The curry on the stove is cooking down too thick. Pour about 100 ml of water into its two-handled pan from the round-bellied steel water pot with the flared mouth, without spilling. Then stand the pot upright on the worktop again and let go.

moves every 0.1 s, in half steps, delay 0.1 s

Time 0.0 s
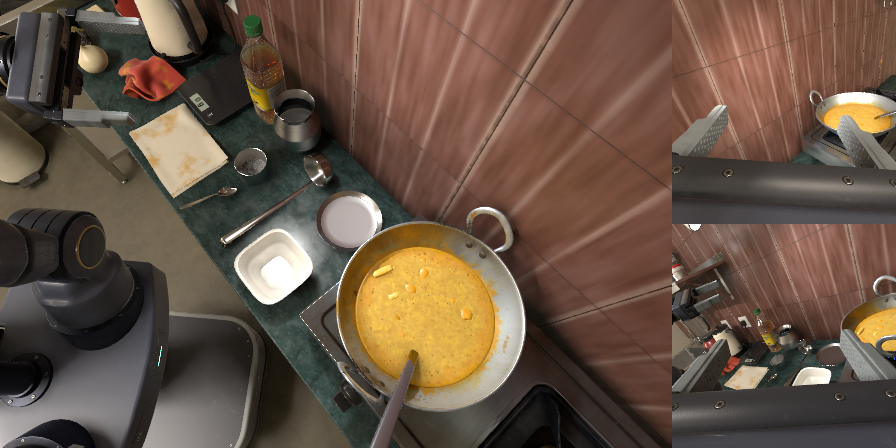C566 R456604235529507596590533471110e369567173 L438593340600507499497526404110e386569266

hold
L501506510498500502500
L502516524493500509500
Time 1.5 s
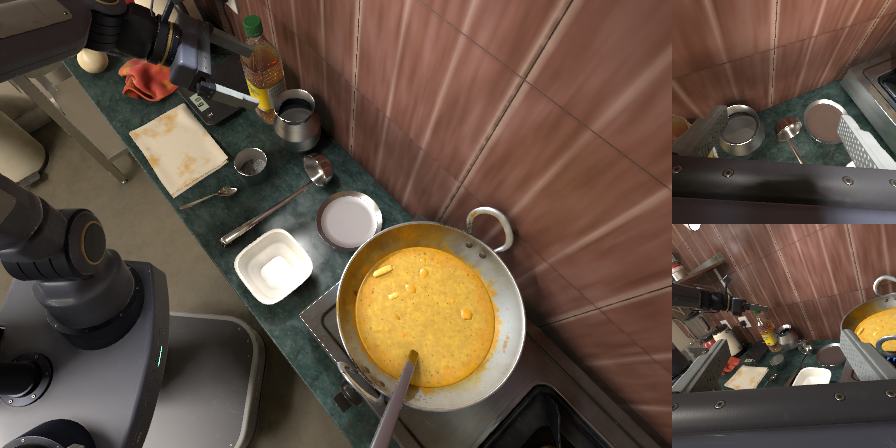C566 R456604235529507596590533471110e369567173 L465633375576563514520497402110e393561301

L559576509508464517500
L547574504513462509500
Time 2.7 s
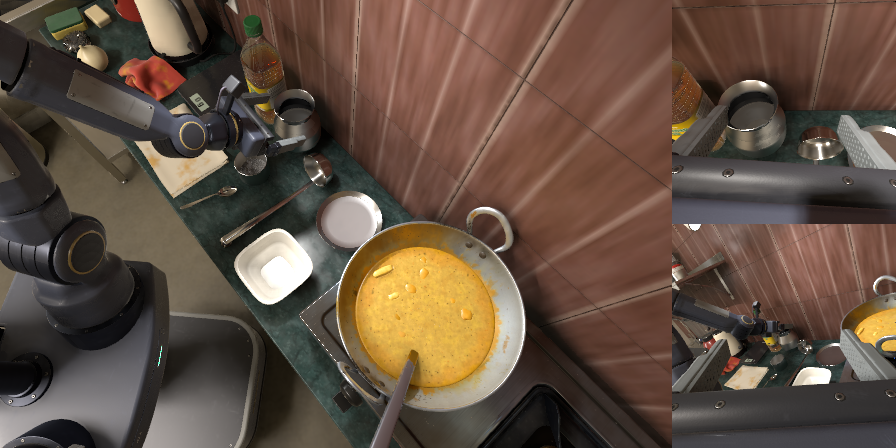C566 R456604235529507596590533471110e369567173 L473662377561555557563511423110e391566334

L470540519515486467500e524582628
L474536522515488469500e519598627
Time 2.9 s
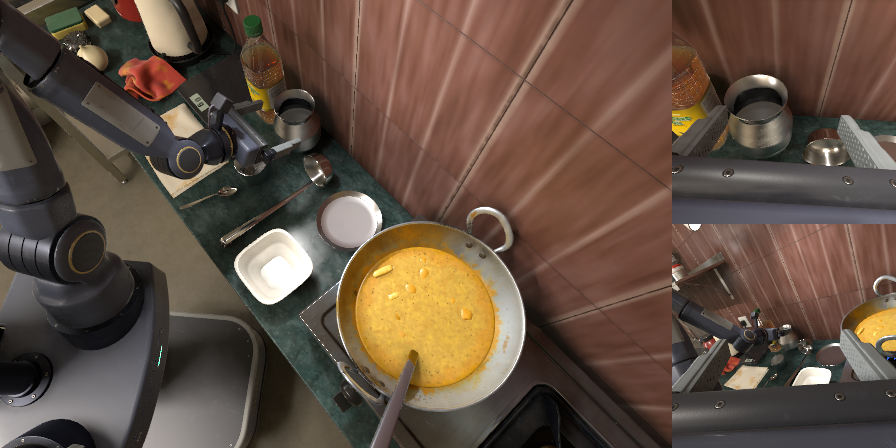C566 R456604235529507596590533471110e369567173 L468668378564542565569507428110e395572345

L482524522512490475500
L487516515507492483500
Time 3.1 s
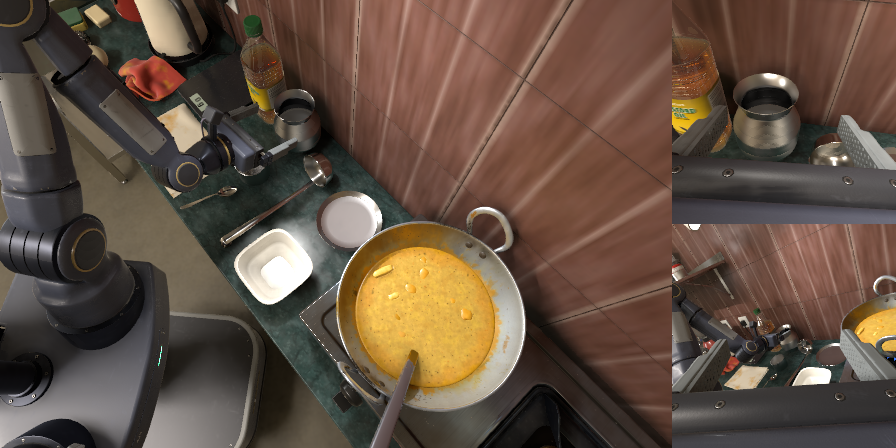C566 R456604235529507596590533471110e369567173 L467671380565534568572503430110e397582359

L493506509
L496502504502498498500
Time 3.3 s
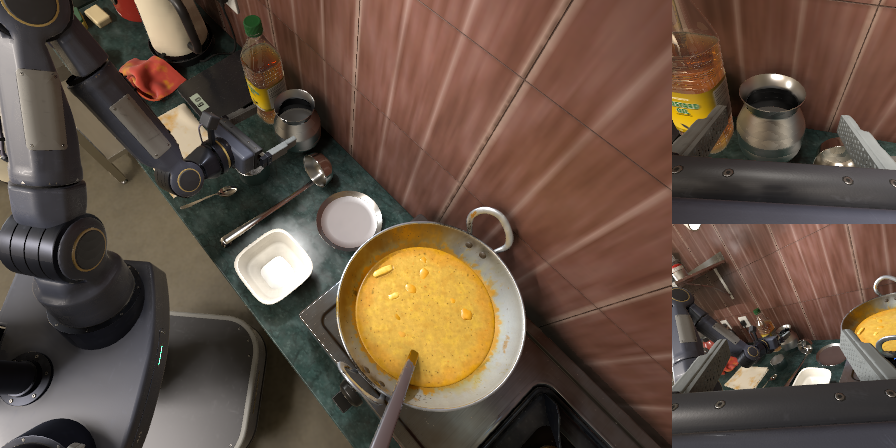C566 R456604235529507596590533471110e369567173 L465673382565527571574499433110e398589365

hold
L498498500
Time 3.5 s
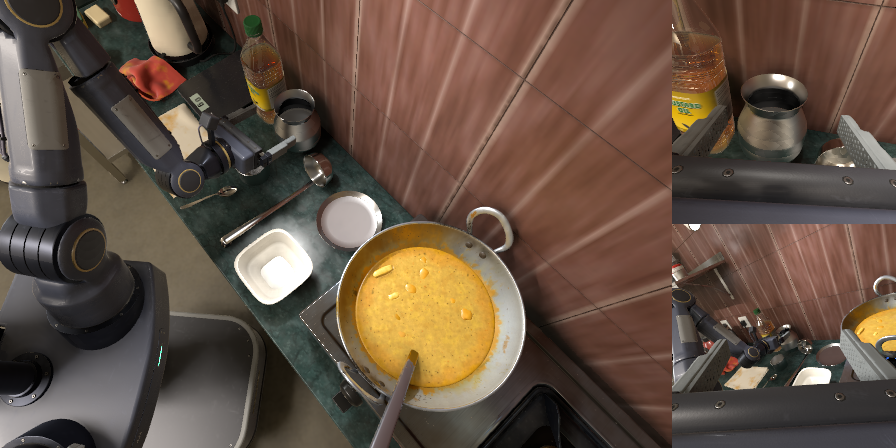C566 R456604235529507596590533471110e369567173 L465673382565526572574499433110e398590366

L498498500
L501504506
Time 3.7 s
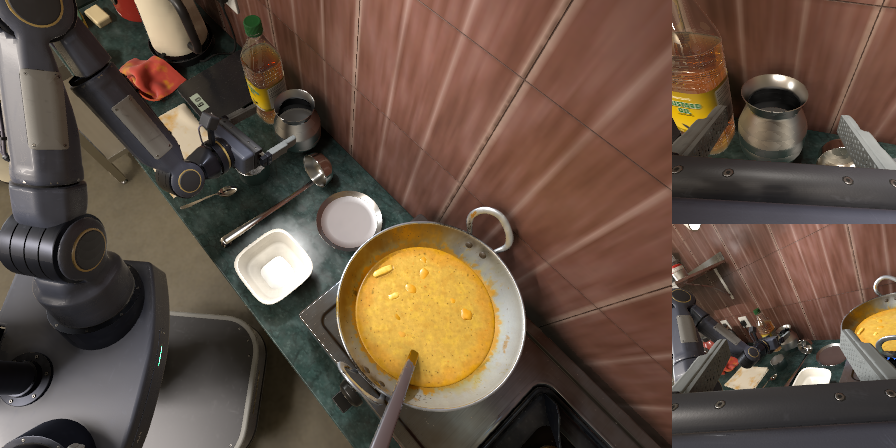C566 R456604235529507596590533471110e369567173 L465673383565526572574500433110e398590366

L506514518
L513524533
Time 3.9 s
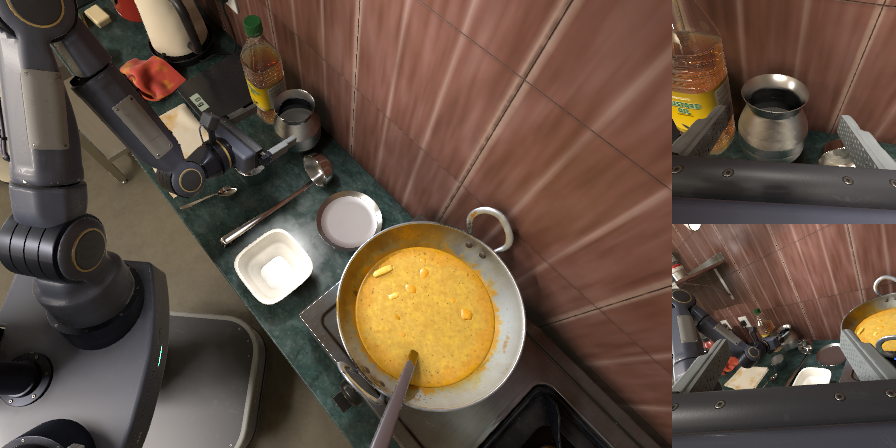C566 R456604235529507596590533471110e369567173 L465674384565526572574500433110e398590367

L522532546
L531532551
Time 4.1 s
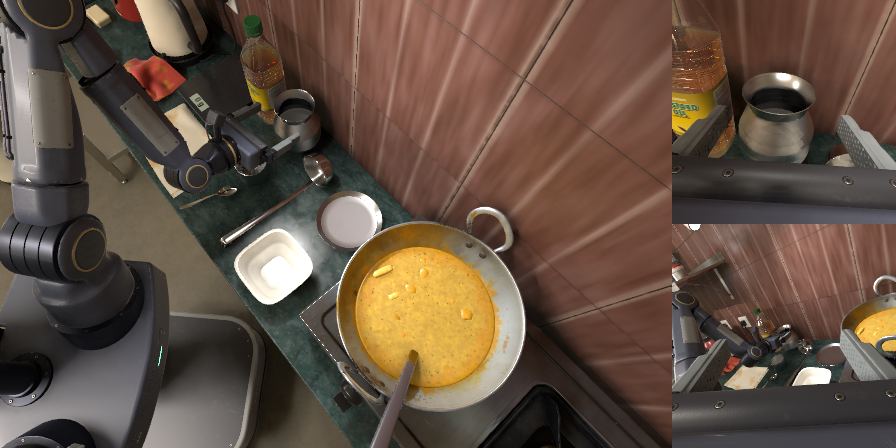C566 R456604235529507596590533471110e369567173 L467677388564526572574500433110e398593369

L535526551
L532518543
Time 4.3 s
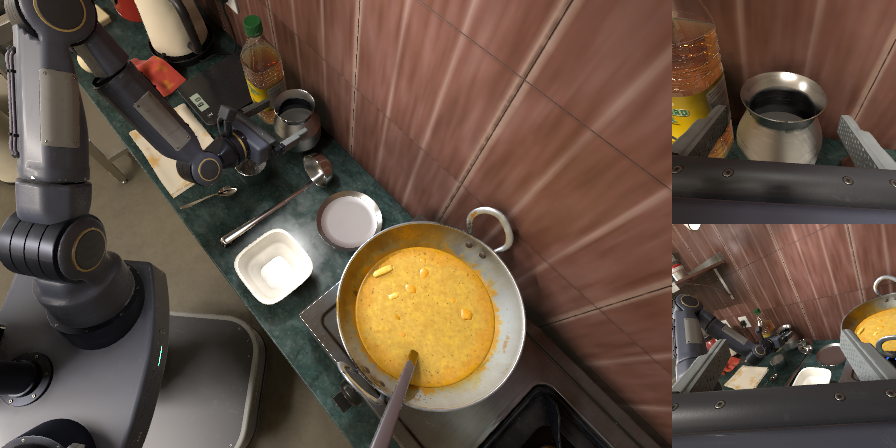C566 R456604235529507596590533471110e369567173 L471681394564526572574500433110e399597372

L527512534
L520508522
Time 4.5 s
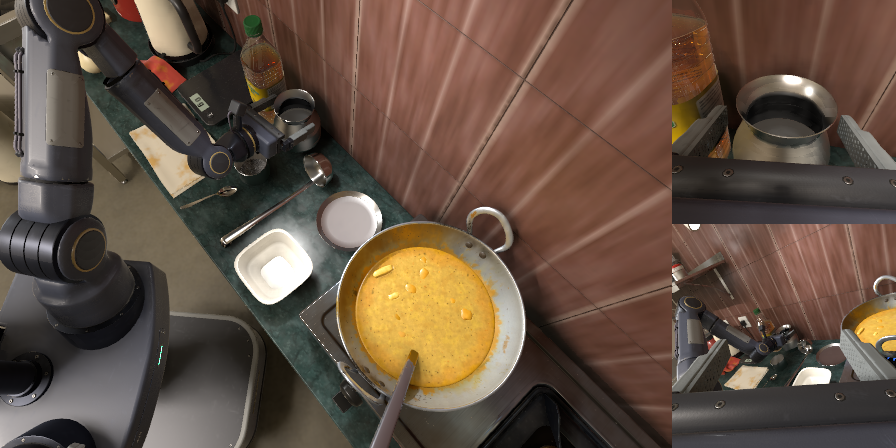C566 R456604235529507596590533471110e369567173 L475683398564526572574500433110e400600373

L511504513
L505500506
